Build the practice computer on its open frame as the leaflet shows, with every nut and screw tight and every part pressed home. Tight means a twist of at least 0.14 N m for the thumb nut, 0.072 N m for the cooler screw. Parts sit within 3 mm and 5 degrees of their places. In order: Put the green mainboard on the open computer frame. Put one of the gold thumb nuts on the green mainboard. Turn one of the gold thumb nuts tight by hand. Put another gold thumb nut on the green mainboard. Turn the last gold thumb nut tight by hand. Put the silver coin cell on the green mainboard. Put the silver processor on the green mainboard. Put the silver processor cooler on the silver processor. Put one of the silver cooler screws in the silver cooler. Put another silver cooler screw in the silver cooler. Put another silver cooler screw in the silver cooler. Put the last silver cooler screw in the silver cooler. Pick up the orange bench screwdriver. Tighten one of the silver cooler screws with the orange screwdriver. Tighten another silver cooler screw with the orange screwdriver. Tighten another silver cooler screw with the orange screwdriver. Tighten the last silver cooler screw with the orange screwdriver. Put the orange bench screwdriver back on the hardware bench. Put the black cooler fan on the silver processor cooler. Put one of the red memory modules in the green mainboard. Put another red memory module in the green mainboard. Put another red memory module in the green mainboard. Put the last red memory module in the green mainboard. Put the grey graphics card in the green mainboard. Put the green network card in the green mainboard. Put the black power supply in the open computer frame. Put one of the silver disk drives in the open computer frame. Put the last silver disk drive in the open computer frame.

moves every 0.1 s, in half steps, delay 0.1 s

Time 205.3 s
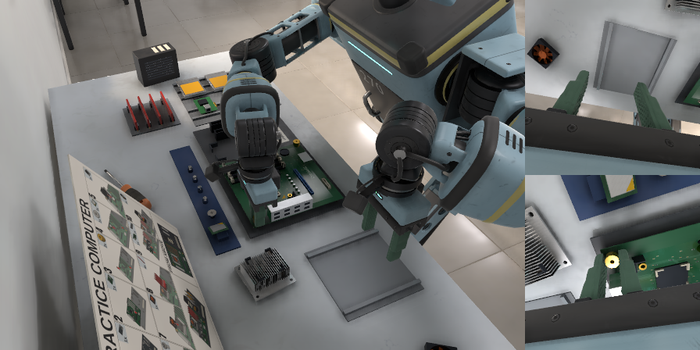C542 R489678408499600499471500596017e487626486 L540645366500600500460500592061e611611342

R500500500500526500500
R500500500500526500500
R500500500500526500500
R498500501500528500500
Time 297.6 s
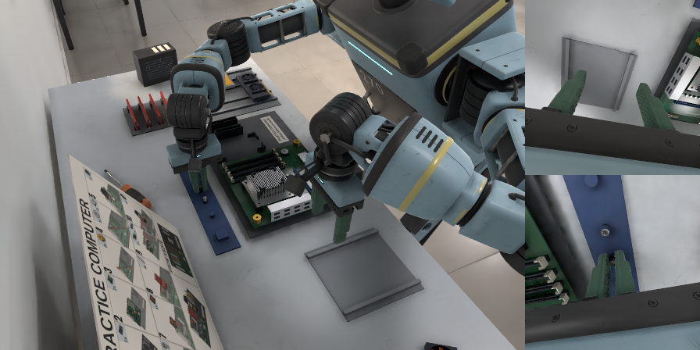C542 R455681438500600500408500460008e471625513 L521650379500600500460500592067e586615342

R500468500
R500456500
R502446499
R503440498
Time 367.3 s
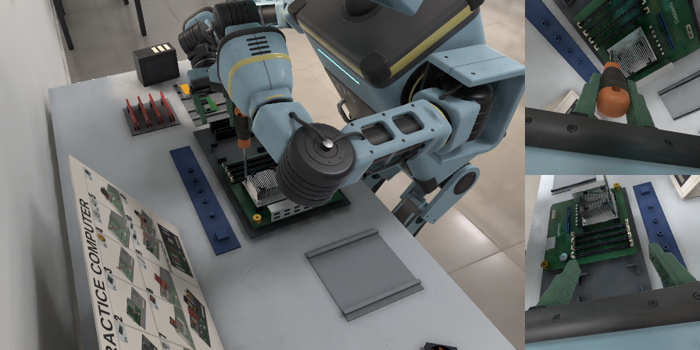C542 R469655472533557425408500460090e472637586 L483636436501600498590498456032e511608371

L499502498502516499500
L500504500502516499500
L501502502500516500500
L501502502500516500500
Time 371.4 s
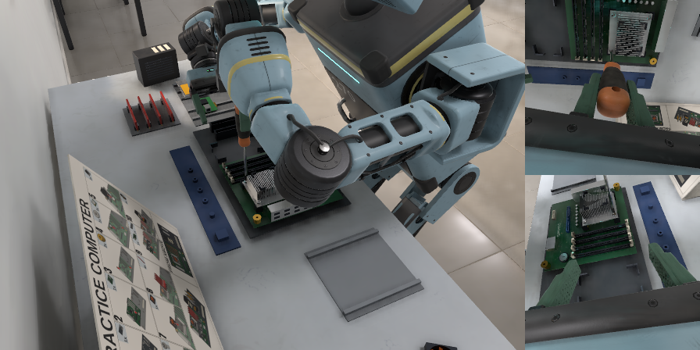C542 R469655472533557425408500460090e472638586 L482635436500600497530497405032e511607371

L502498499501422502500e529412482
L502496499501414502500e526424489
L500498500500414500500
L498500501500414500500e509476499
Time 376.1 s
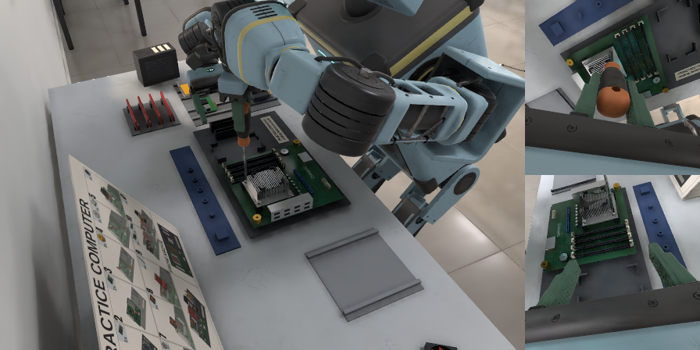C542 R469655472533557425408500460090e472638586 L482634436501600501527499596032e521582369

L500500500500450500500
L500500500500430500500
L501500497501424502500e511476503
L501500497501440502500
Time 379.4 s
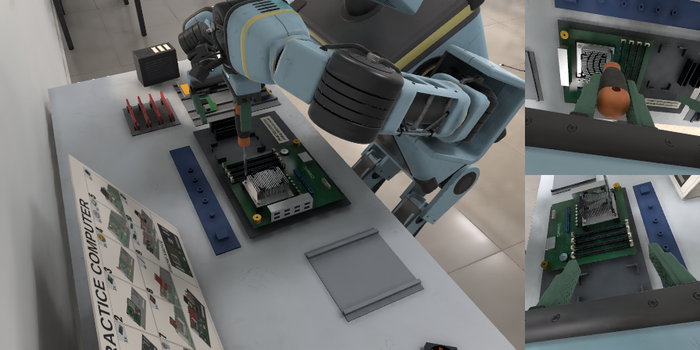C542 R469655472533557425408500460090e472637586 L482635436500600502469499595032e522578369

L500504500
L500506500
L500506500
L500506500
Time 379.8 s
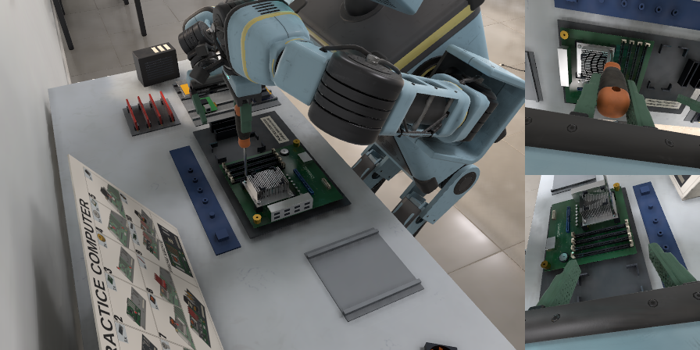C542 R469655472533557425408500460090e472637586 L482636436500600501469499595032e522578369

hold
L500504500
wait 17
L500506500
hold
L500504500
hold
hold
hold
hold
hold
hold
L500506500
hold
L500508500
hold
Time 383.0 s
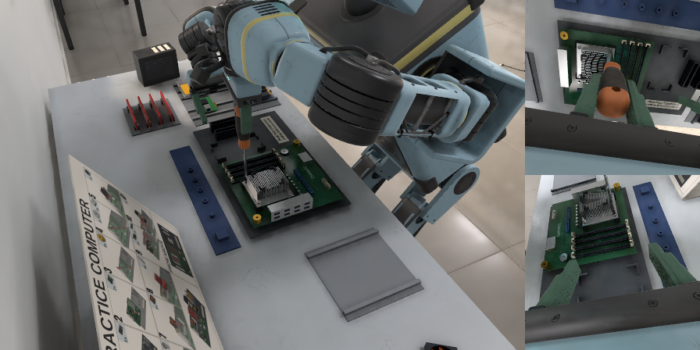C542 R469655472533557425408500460090e472637586 L482636436500600501469499595032e522579369

L500508500500508500500
L500508500500522500500
L498508501499532498500
L497508499501536497500
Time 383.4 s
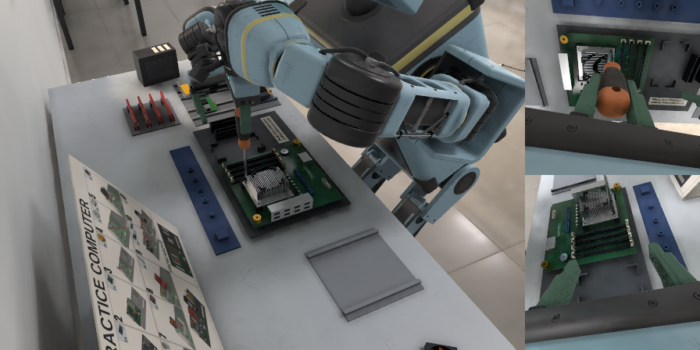C542 R470655472533557425408500460090e472637586 L482636436500600501482499598032e521580369

L501508497502536499500
L502508499500536500500
L502508499500536500500
L498508501499536498500
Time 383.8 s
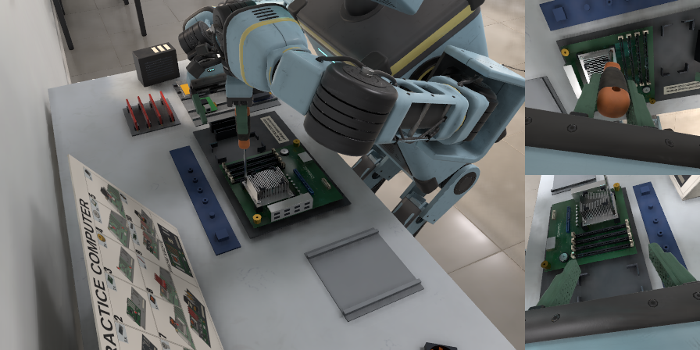C542 R469655472533557425408500460090e472637586 L482636436500600501509499600032e521583368

L498508501499536498500
L502508499500536500500
L501508497502536499500
L501508497502536499500
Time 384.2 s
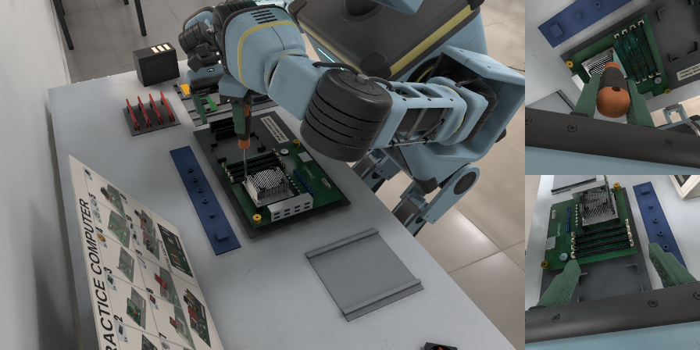C542 R469655472533557425408500460090e472637586 L482636436501600501535499593032e520585368

L498508501499536498500
L498508501499536498500
L502508499500536500500
L502508499500536500500
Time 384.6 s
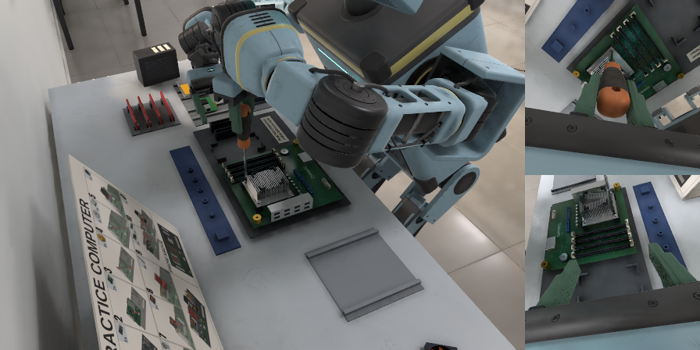C542 R469655472533557425408500460090e472637586 L482636436501600500559499581032e519587368

L501508497502536499500
L497508499501536497500
L500508500499536498500
L502508499500536500500
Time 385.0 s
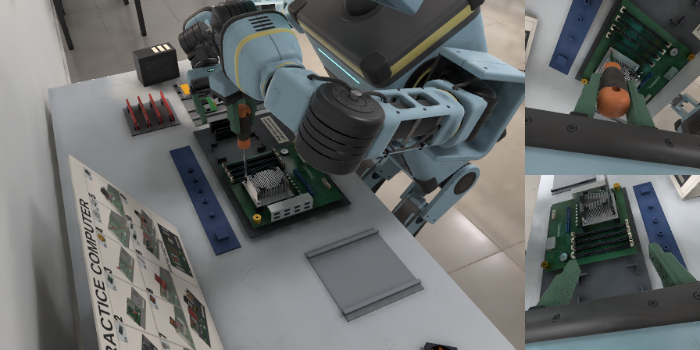C542 R469655472533557425408500460090e472637586 L482636436502600500578499562032e518589368

L502508499500536500500
L500508500499536498500
L500508500499536498500
L500508500499536498500
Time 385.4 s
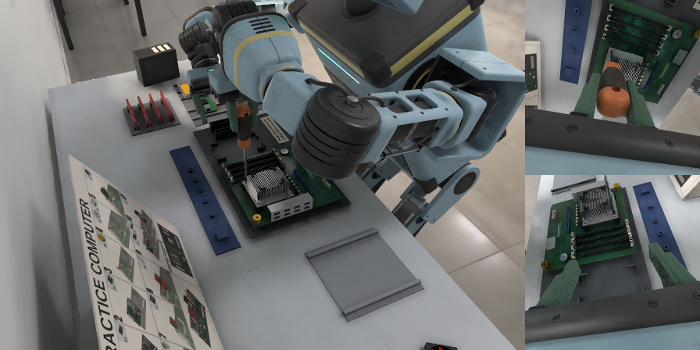C542 R469655472533557425408500460090e472637586 L483636436501600500592499539032e517592368

L500508500499536498500
L501508497502536499500
L501508497502536499500
L500508500499536498500
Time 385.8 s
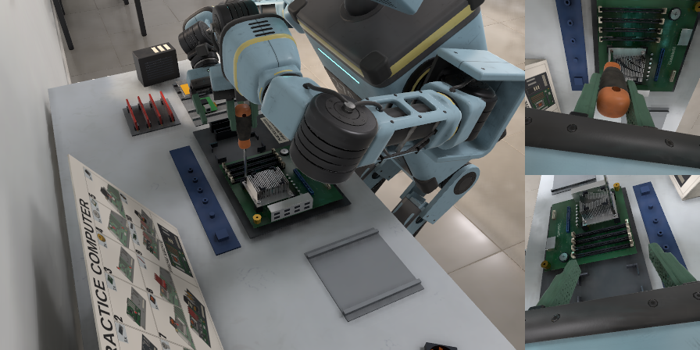C542 R469655472533557425408500460090e472637586 L483636436501600500599499513032e516594368

L500508500499538498500
L500508500499536498500
L500508500499536498500
L498510501499536498500
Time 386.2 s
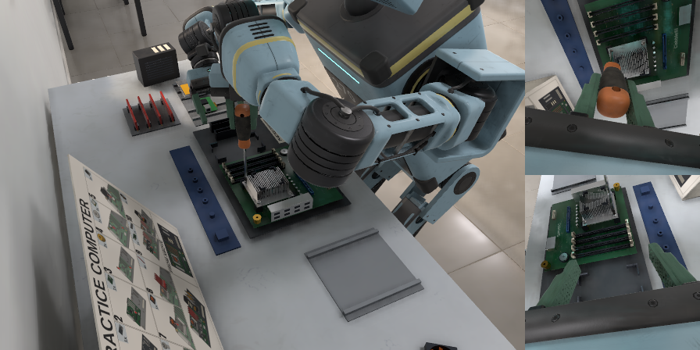C542 R469655472533557425408500460090e472637586 L483636436501600499599499486032e515595368

L502508499500536500500
L501508497502536499500
L499508498501536497500
L500508500499536498500
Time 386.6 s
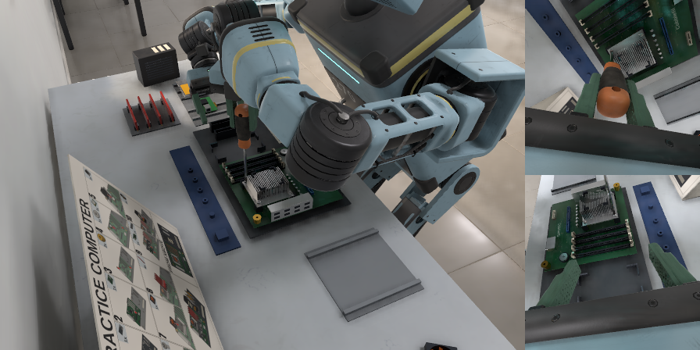C542 R469655472533557425408500460090e472637586 L483636436501600499592498460032e515597368

L498508501499536498500
L502508499500536500500
L502508499500536500500
L497508499501536497500
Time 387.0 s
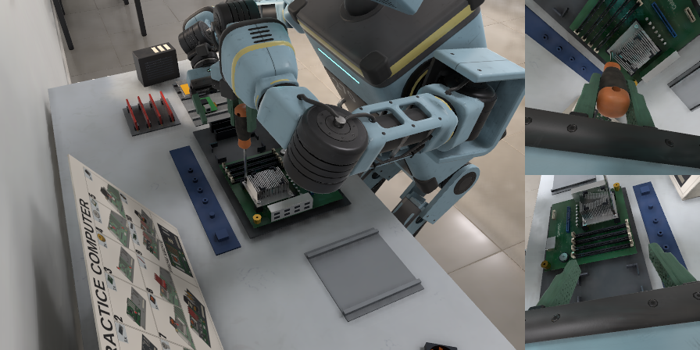C542 R469655472533557425408500460090e472637586 L483636436500600498578499437032e514599369

L499508498501536497500
L502508499500536500500
L502508499500536500500
L498508501499538498500
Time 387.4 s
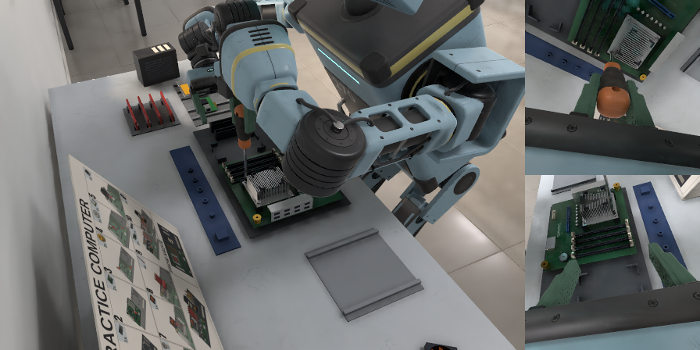C542 R470655472533557425408500460090e472637586 L483636436500600498558498419032e514601369

L500508500499538498500
L498508501499536498500
L501508497502536499500
L501508497502536499500
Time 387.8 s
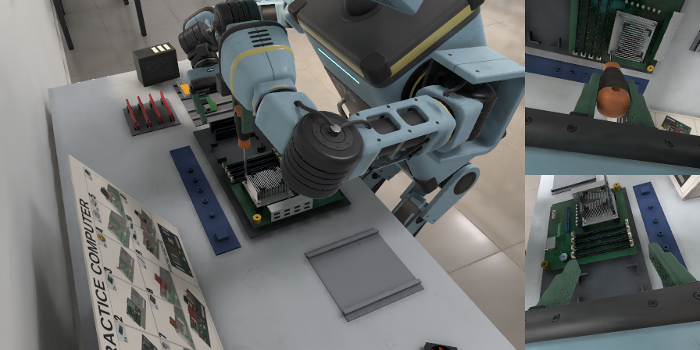C542 R469655472533557425408500460090e472637586 L483636436500600498534498406032e513602369

L502508499500536500500
L498508501499536498500
L498508501499536498500
L498508501499536498500
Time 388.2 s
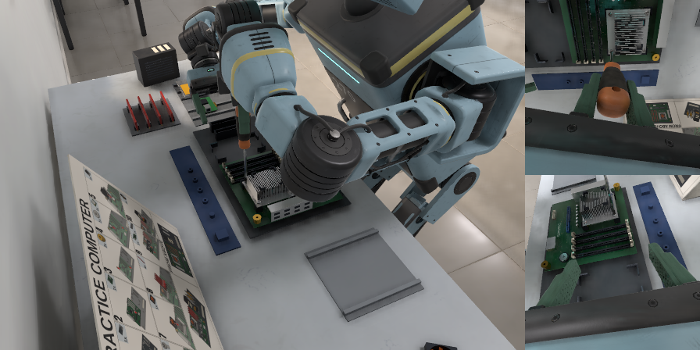C542 R469655472533557425408500460090e472637586 L482636436500600498508498400032e513604369

L502508499500536500500
L502508499500536500500
L502508499500536500500
L498508501499536498500
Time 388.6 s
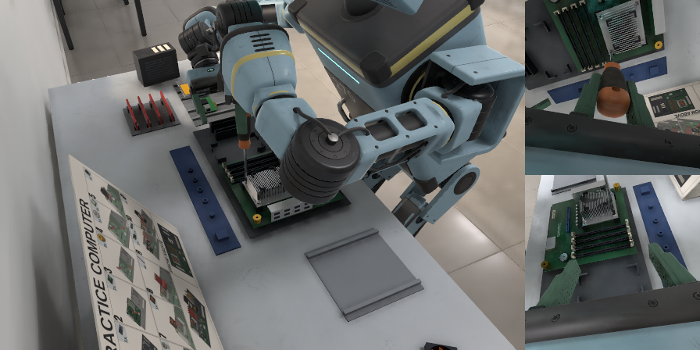C542 R469655472533557425408500460090e472637586 L483636436498600498481498402032e513605369

L497508499501536497500
L497508499501536497500
L502508499500536500500
L502508499500536500500
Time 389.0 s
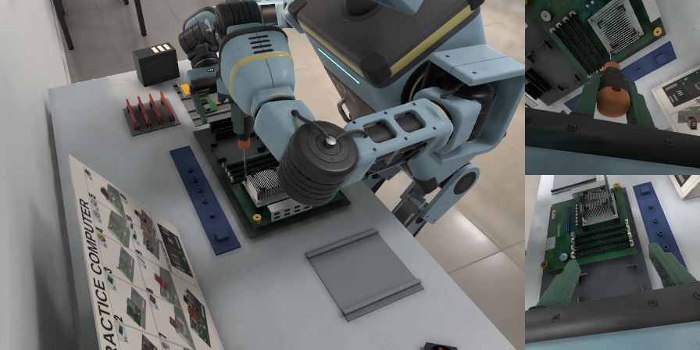C542 R469655472533557425408500460090e472637586 L482636436498600498456498410032e512607370

L502502499500526500500
L498498501499508498500
L498498501499496498500
L502498499500492500500
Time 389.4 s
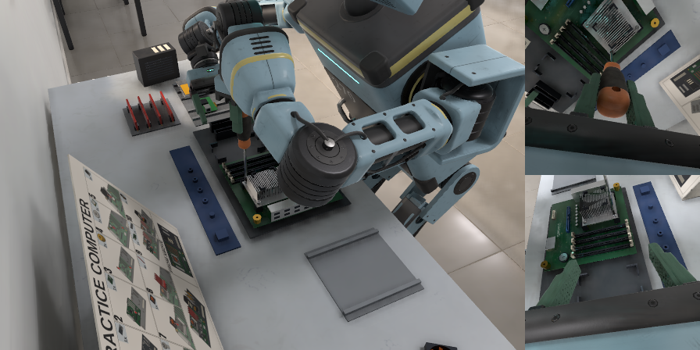C542 R469655472533557425408500460090e472637586 L482636436499600498448497415032e512607370

L502498499500494500500
L500496500
L498494501
L500494500
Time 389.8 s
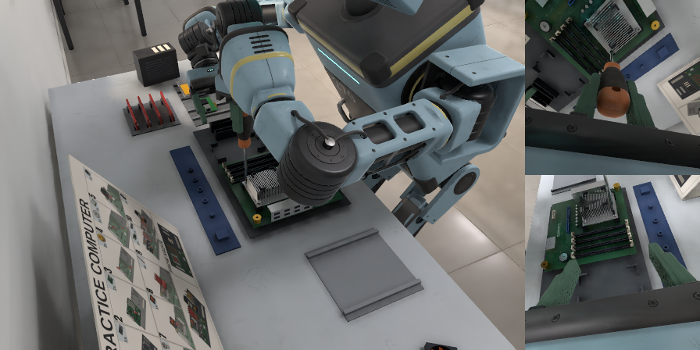C542 R469655472533557425408500460090e472637586 L482635436499600498450497413032e512606370

L500496500
hold
hold
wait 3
Le504490495
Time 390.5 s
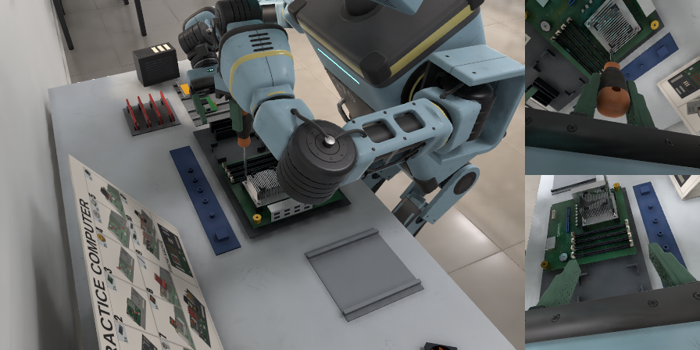C542 R469655472533557425408500460090e472637586 L482635436499600498450497413032e512606370

L498500497502494499500e508482493
Re501496502 L499500498500462500500e516452488
L502500499501428502500e526420489
L503500498501414502500
